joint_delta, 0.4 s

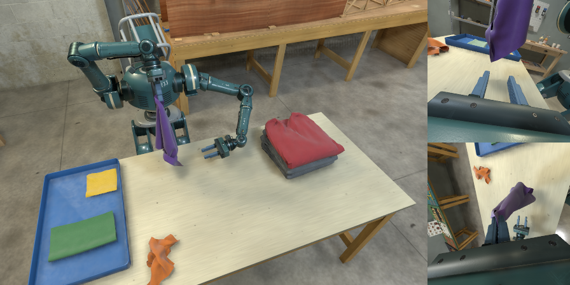R joints 156 12 -105 90 -54 84 152, 384 14 1303, 50 3 -87, -85 -18 -49, 2. L joints 53 70 -81 95 -11 59 -113, 408 197 930, 4 -99 -14, -100 -4 1, 40. Torso joints 388. Base. Camera 1326 -28 1938, -68 20 -70, 29 96 0

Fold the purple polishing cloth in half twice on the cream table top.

R500501499504499498503498 L562359459367475598629500 T501 B500500500
